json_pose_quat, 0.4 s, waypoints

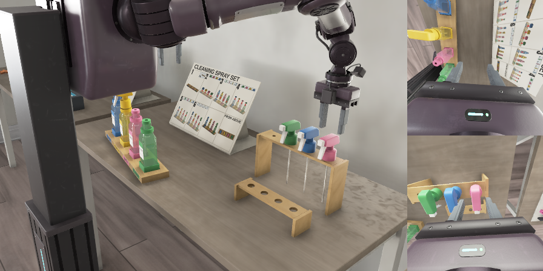R 574 -304 260, 0 0 -100, -1 -100 0, 50. L 477 347 344, 0 0 -100, 98 -19 0, 58. Base. Camera -352 -880 679, 58 71 -40, 78 -63 0
{"right": {"position": [0.574, -0.304, 0.260], "rotation": [0.000, -1.000, 0.005, 0.002], "gripper": 0.050}, "left": {"position": [0.477, 0.347, 0.344], "rotation": [0.001, -0.770, -0.638, 0.003], "gripper": 0.058}, "base": [0.000, 0.000, 0.000]}

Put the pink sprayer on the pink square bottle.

{"right": {"position": [0.576, -0.306, 0.260], "rotation": [-0.001, -1.000, 0.006, 0.001]}, "left": {"position": [0.476, 0.348, 0.344]}}
